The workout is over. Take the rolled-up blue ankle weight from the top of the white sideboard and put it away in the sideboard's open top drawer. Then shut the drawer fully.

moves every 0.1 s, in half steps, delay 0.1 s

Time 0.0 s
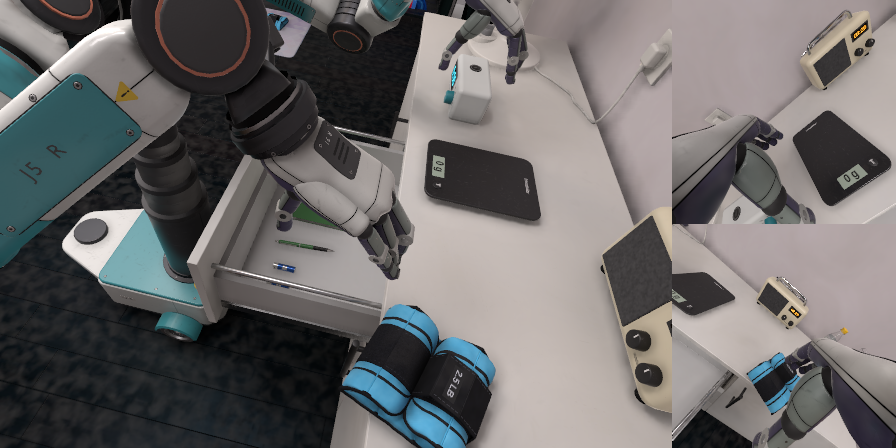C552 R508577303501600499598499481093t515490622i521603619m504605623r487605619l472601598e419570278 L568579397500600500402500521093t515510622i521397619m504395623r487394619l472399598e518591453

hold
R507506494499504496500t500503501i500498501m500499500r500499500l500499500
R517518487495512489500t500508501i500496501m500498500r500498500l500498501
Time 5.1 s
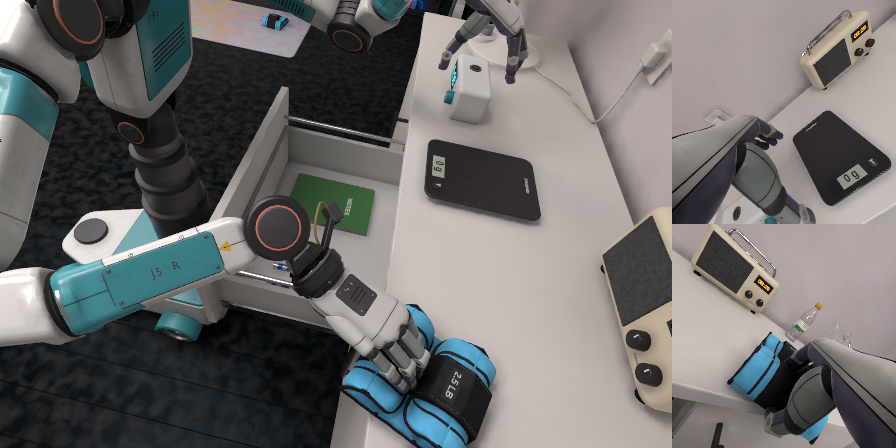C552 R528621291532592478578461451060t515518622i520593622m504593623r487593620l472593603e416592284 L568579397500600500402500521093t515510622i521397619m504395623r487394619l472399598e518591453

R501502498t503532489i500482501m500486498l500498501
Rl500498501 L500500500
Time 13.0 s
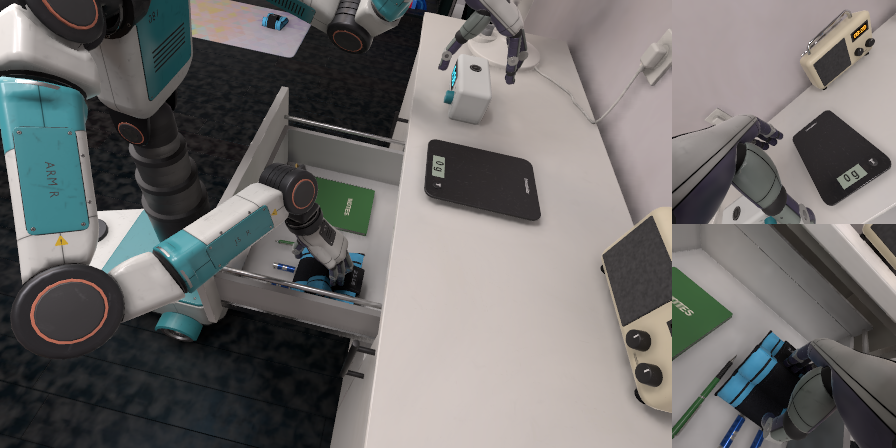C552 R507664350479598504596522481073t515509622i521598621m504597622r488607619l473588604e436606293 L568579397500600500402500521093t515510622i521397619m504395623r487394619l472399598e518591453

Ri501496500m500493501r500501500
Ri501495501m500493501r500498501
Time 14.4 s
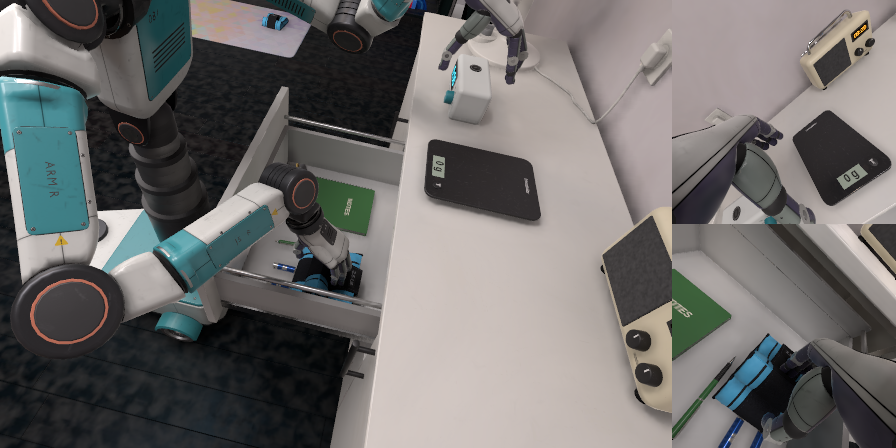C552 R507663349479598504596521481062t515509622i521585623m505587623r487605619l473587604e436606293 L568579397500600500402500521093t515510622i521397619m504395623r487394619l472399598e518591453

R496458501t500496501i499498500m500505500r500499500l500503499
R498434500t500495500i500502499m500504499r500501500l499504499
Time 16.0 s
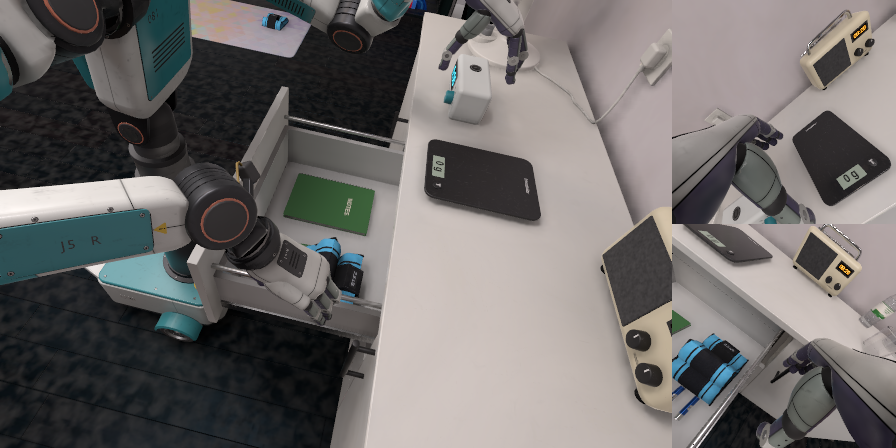C552 R496627311492599511598510485083t515499622i521596621m504597623r487603619l472595602e403553279 L568579397500600500402500521093t515510622i521397619m504395623r487394619l472399598e518591453

R434522440510498481500r501500500
R427520463511498477500t500498500i500502500m500502500r500499500l500501499 L498498500
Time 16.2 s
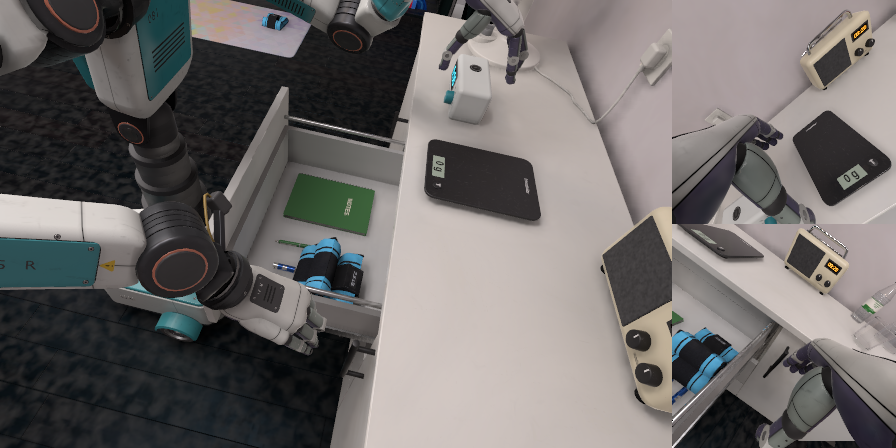C552 R489630300500599515599502486086t515497622i521597621m504598623r488604619l472597601e396537284 L569579397500600500402500521093t515510622i521397619m504395623r487394619l472399598e518591453

R424520484514496472500l500501499
R420520503517496469500t500498500i500502500m500502500l500502499
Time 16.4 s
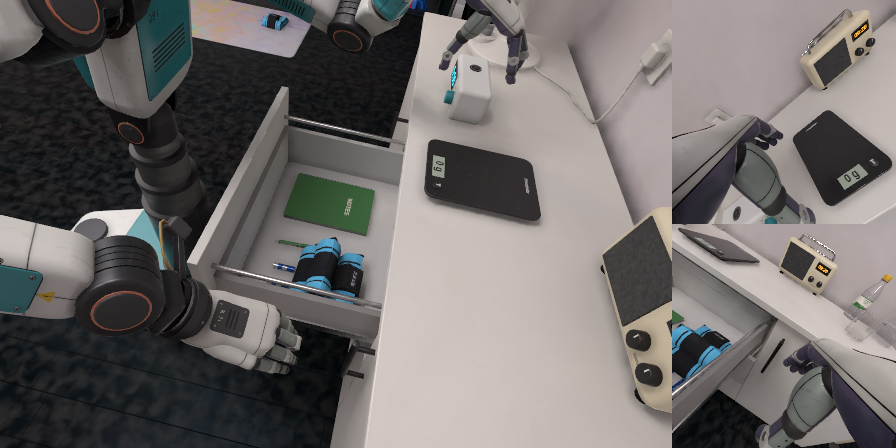C552 R481632297509598519599493487087t515496622i521598621m504599623r488604619l472597601e391533287 L568579397500600500402500521093t515510622i521397619m504395623r487394619l472399598e518591453

R414520517517496469500t500498500m500502500e453500520
R409524533517496469500t500498500i500502500m500502500
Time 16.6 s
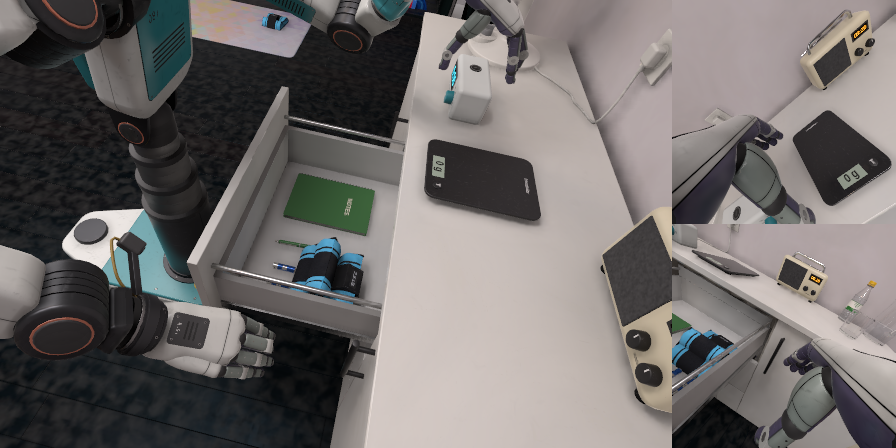C552 R472634298521594526598482488089t515495622i521599621m504600623r488603619l472599600e384533289 L568579397500600500402500521093t515510622i521397619m504395623r487394619l472399598e518591453

R405526542517496469500t500498500m500502500
R404526544517494469500t500498500i500502500m500502500l500501499 L500500500
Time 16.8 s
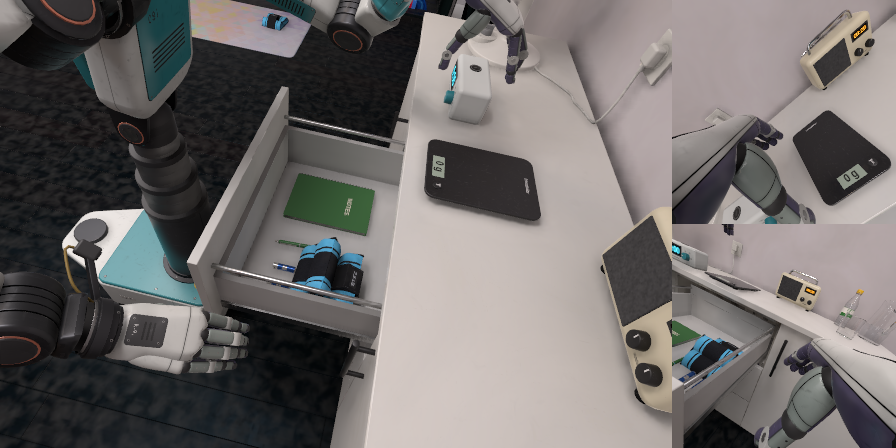C552 R462637302532589531595470488092t515494622i521600620m504601623r488603619l472599600e382534290 L568579397500600500402500521093t515510622i521397619m504395623r487394619l472399598e518591453

R403526543518494471500
R402528545518494471500t500498500i500502499m500502500r500501500
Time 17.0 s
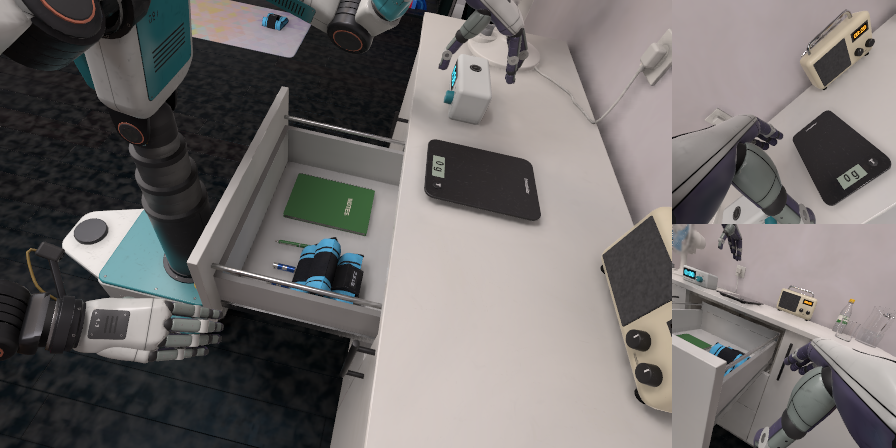C552 R454639306540585536592462488093t515493622i521600620m504602623r488603619l472599600e382535290 L568579397500600500402500521093t515510622i521397619m504395623r487394619l472399598e518591453

R405528550518494471500l500501499
R420530559516494473500t500498500i500502499m500502500r500501500e547582466
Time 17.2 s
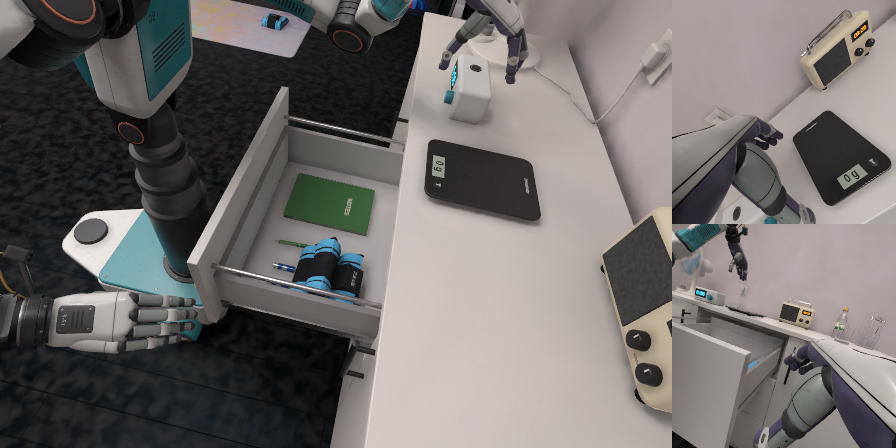C552 R441642312551575543585450486093t515491622i521602620m504603623r488604619l472600599e385543286 L568579397500600500402500521093t515510622i521397619m504395623r487394619l472399598e518591453

R441532568515494476500r500501500e567598463
R466532579511496485500r500501500
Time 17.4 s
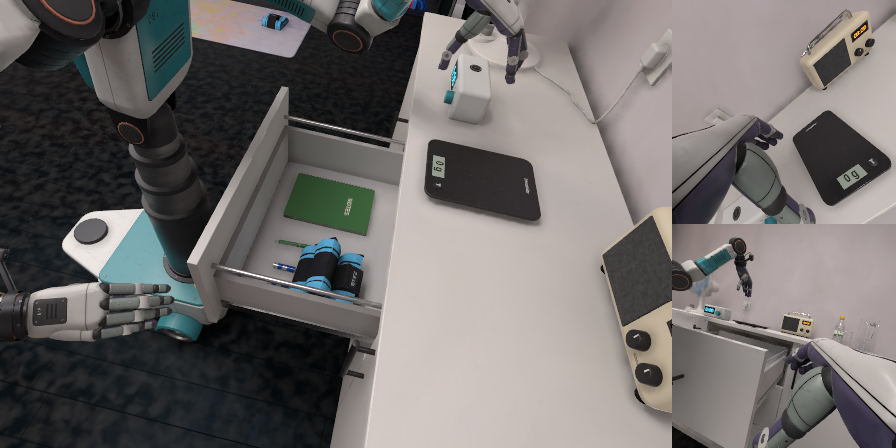C552 R433645319557567547580442485093t515490622i521603619m504604623r488605619l472601599e392553282 L568579397500600500402500521093t515510622i521397619m504395623r487394619l472399598e518591453

R487530588
R506528589
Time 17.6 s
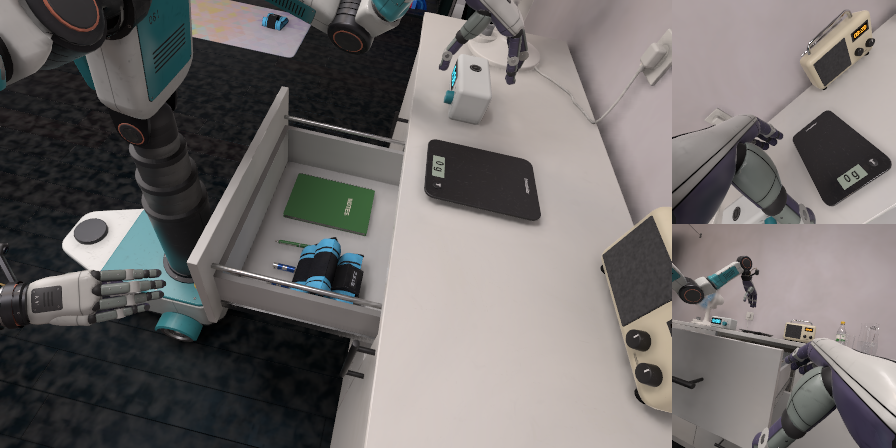C552 R431647326560563550578439484093t515490622i521603619m504605623r488605619l472601599e394558281 L568579397500600500402500521093t515510622i521397619m504395623r487394619l472399598e518591453

R517526584
R520524582e517564504
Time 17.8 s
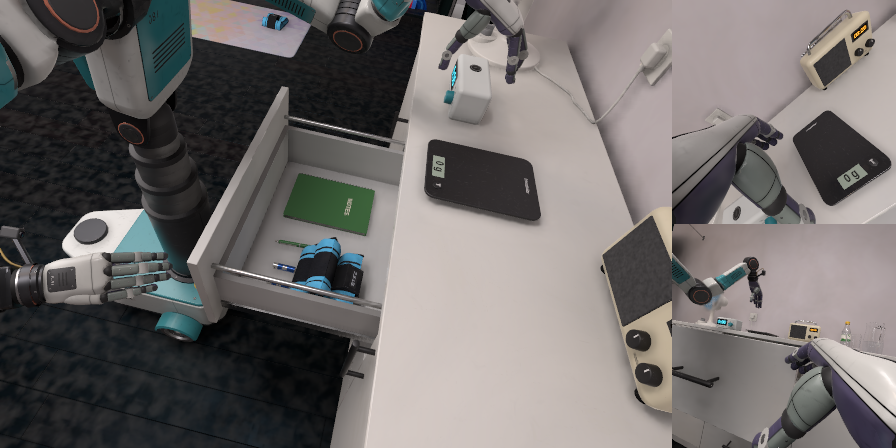C552 R432651338560562550577439484093t515490622i521603619m504605623r488606619l472601599e400570280 L568579397500600500402500521093t515510622i521397619m504395623r487394619l472399598e518591453

R518522580
R513518571
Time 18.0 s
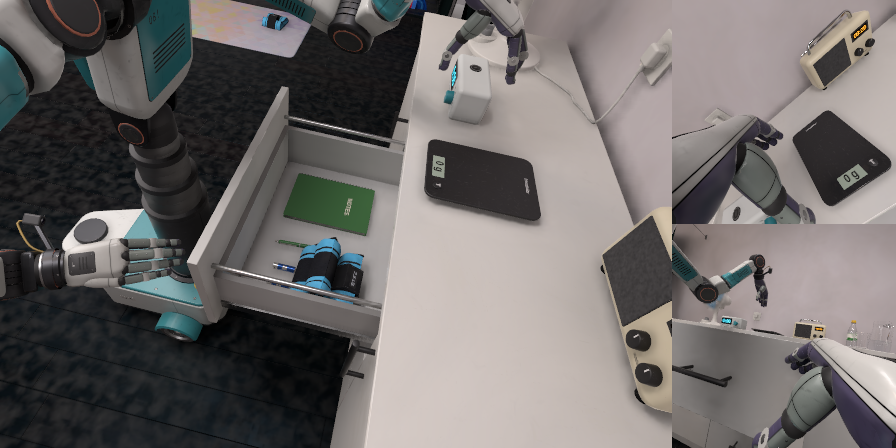C552 R434653344560563550577439484093t515490622i521603619m504605623r488606619l472601599e401573280 L568579397500600500402500521093t515510622i521397619m504395623r487394619l472399598e519591453

R513512550
R506506525
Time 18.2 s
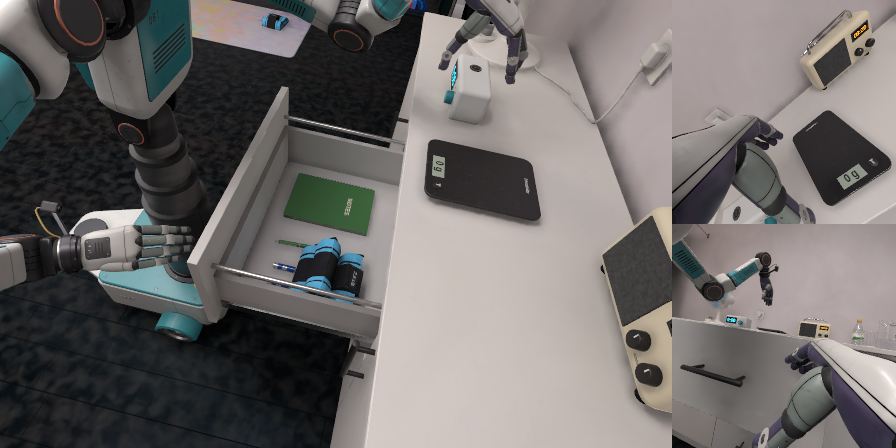C552 R435655353560563550578439484093t515490622i521603619m504605623r488606619l472601599e402580282 L568579397500600500402500521093t515510622i521397619m504395623r487394619l472399598e519591453

hold
R499500502
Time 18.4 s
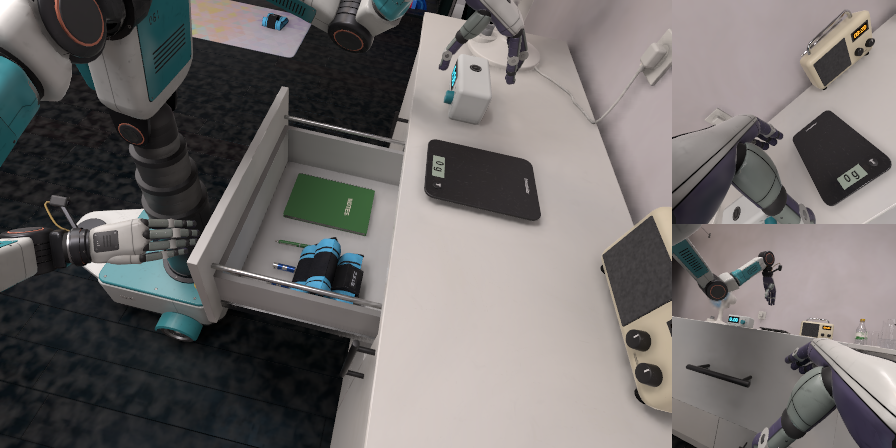C552 R436656356560563550578439484093t515490622i521603619m504605623r488606619l472601599e402583282 L568579397500600500402500521093t515510622i521397619m504395623r487394619l472399598e519590453

hold
R502498500
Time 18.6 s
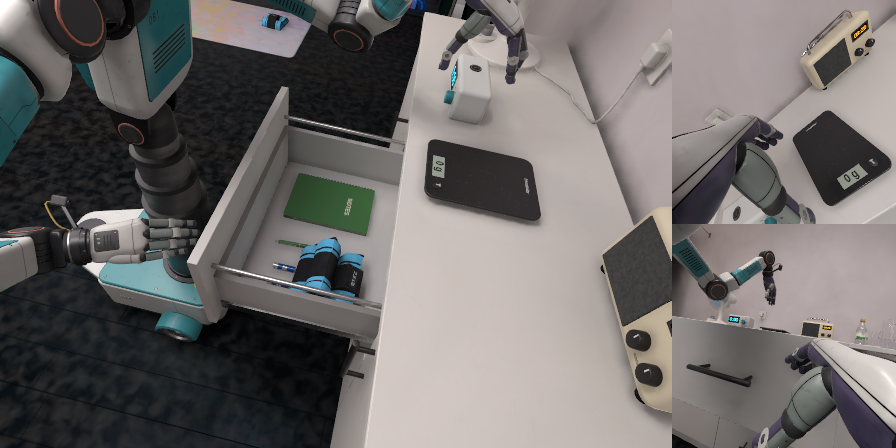C552 R436656356560563550578439484093t515490622i521603619m504605623r488606619l472601599e402583282 L568579397500600500402500521093t515510622i521397619m504395623r487394619l472399598e519590453

R514498497
R527500493
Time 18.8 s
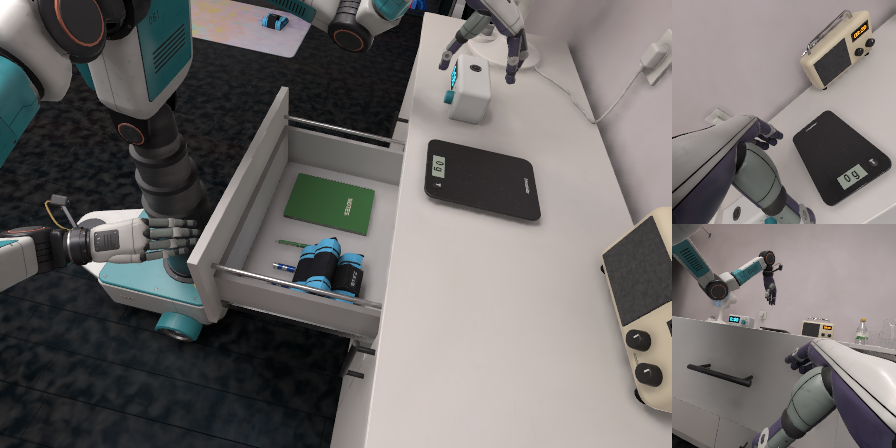C552 R436656356559563550578439484093t515490622i521603619m504605623r488606619l472601599e402583282 L568579397500600500402500521093t515510622i521397619m504395623r487394619l472399598e519591453

R535500493
R541498492496502501500
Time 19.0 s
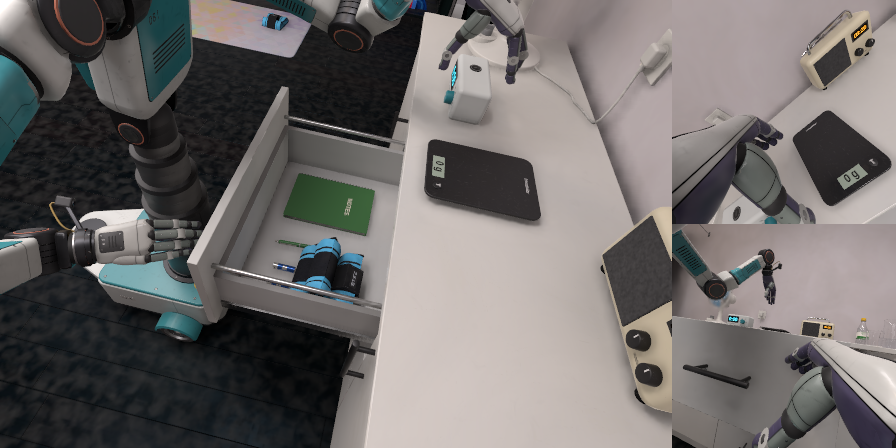C552 R440656355559563550578439484093t515490622i521603619m504605623r488606619l472601599e403582282 L568579397500600500402500521093t515510622i521397619m504395623r487394619l472399598e519591453

R554498487491506504500
R574498484485508506500r498504499
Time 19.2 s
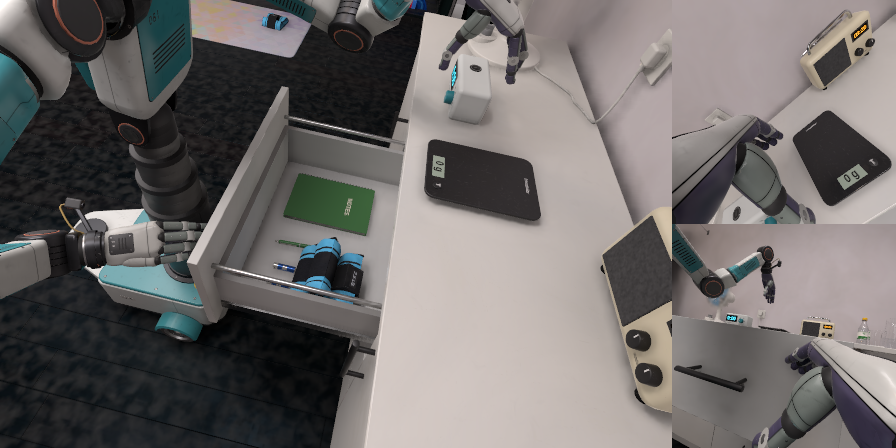C552 R444656354559564548578440484093t515490622i521603619m504604623r490600621l472601599e403580281 L568579397500600500402500521093t515510622i521397619m504395623r487394619l472399598e519590453

R588498482483510506500r497508498
R591498484483510508500m499503499r497509497
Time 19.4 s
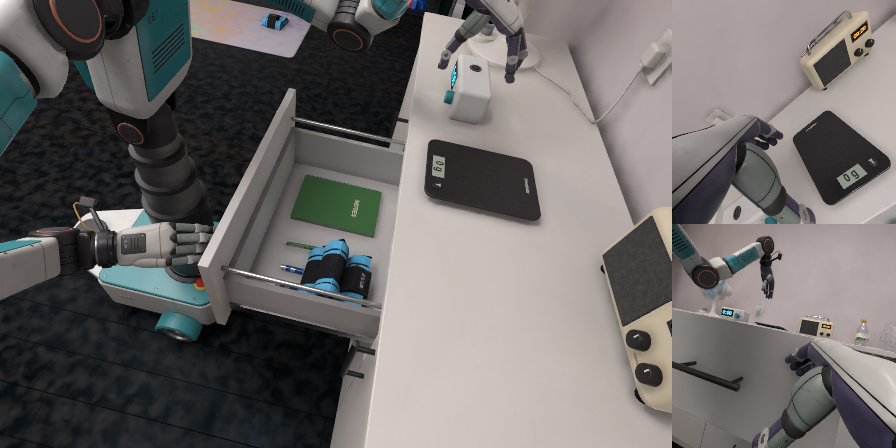C552 R453656352560568542579440485093t515490622i521603619m504603624r491599621l472601599e404579281 L568579397500600500402500521093t515510622i521397619m504395623r487394619l472399598e519591453

R587496485482510509500r496510497
R586494483482510509500r495511496
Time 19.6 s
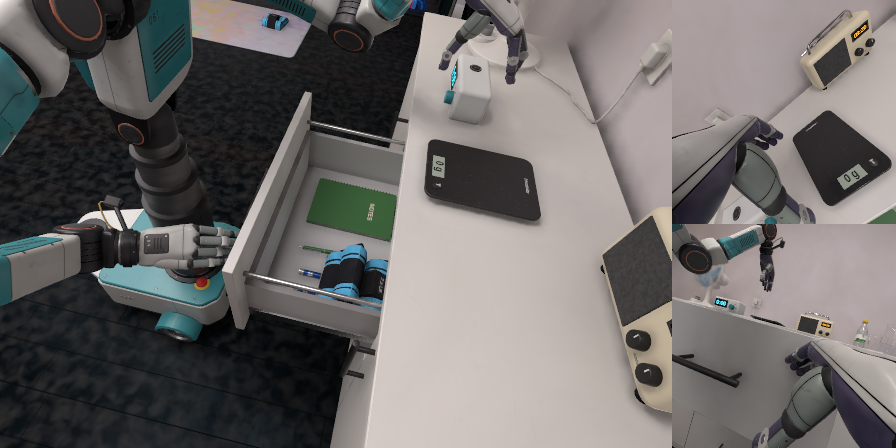C552 R460656351559572537580442486093t515490622i521603619m504604623r490600621l472601599e405578281 L568579397500600500402500521093t515510622i521397619m504395623r487394619l472399598e519591453

R588496480483512506500m500503499r495511496
R590496480483512506500r495512495e531510501
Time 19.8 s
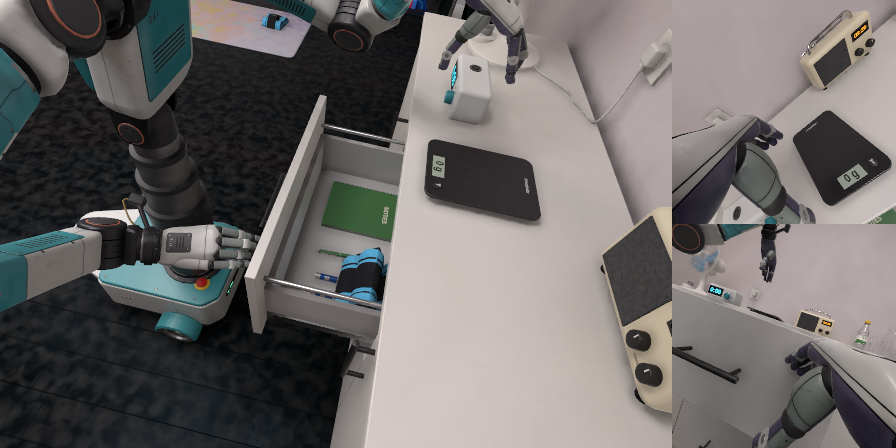C552 R469656349557576530582444487093t515490622i521603619m504604623r489600621l472601599e406578280 L568579397500600500402500521093t515510622i521397619m504395623r487394619l472399598e519591453

R588496482481510507500r495512495
R589494486481510507500r496512495
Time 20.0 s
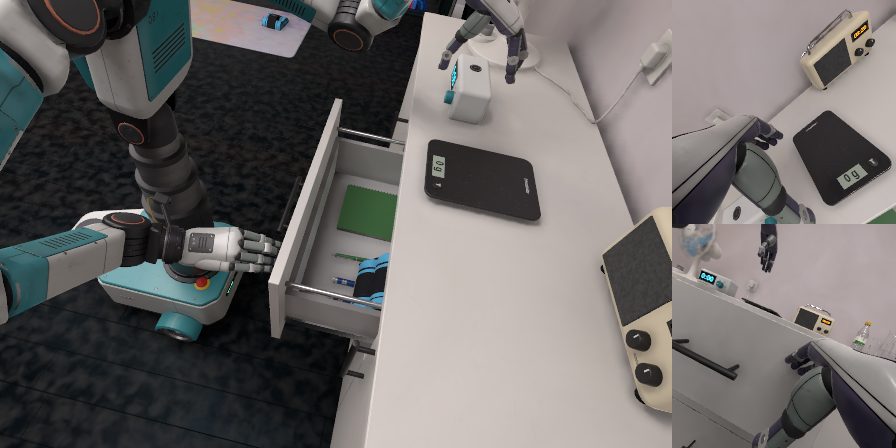C552 R481656346556580521583445487093t515490622i521603619m504605623r487602621l472601599e411580280 L568579397500600500402500521093t515510622i521397619m504395623r487394619l472399598e518590454

R590494488480512509500
R593494485476514510500m500500501r498512495
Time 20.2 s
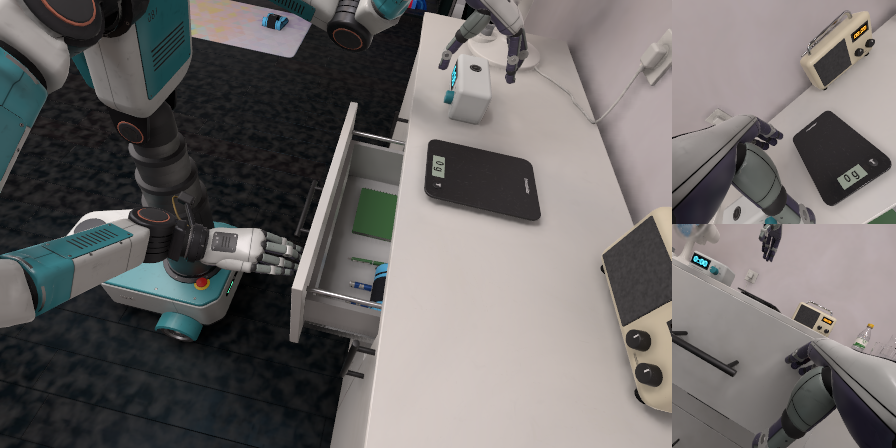C552 R490656345554583514584447487093t515490622i521603619m504606622r486604620l472601599e416583281 L568579397500600500402500521093t515510622i521397619m504395623r487394619l472399598e518590454

R593494485473514509500
R589494484475512508500e569526512
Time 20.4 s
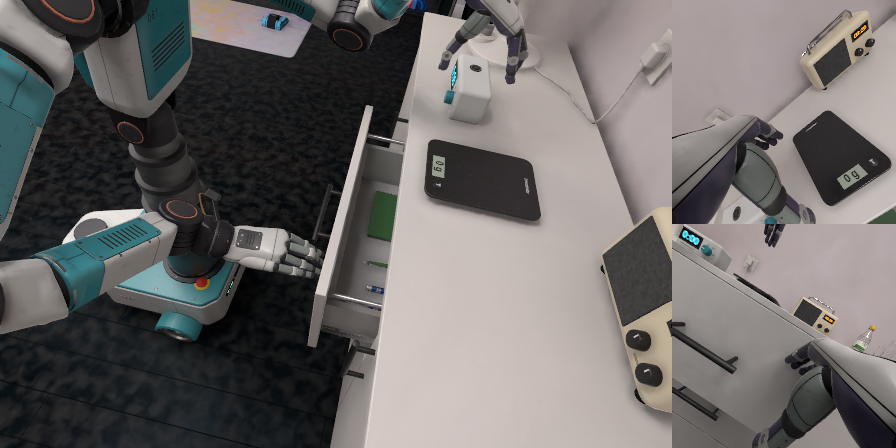C552 R500656343551586503586450488093t515490622i521603619m504605623r485604620l472601599e422587282 L568579397500600500402500521093t515510622i521397619m504395623r487394619l472399598e518590454

R573494486481510507500r500511495
R557496490487506505500m500501499
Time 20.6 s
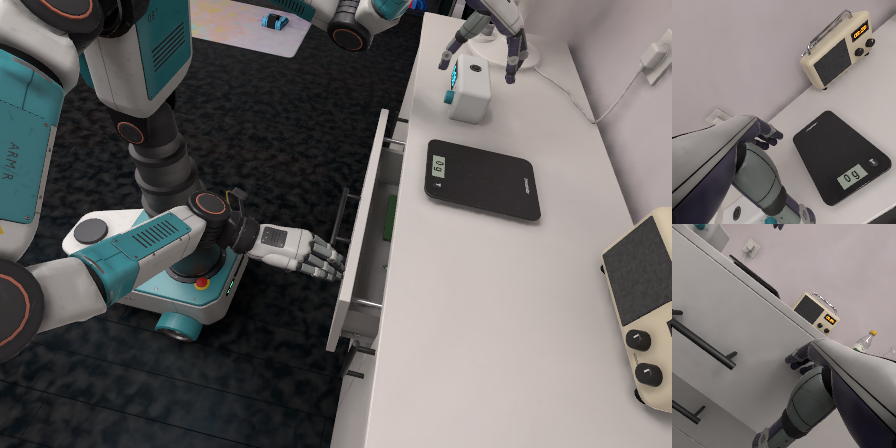C552 R509656341548588494587452488093t515490622i521603619m504605623r485606619l472601599e429589283 L568579397500600500402500521093t515510622i521397619m504395623r487394619l472399598e519591453

R543498491492504502500r501509495
R537496491r501507496
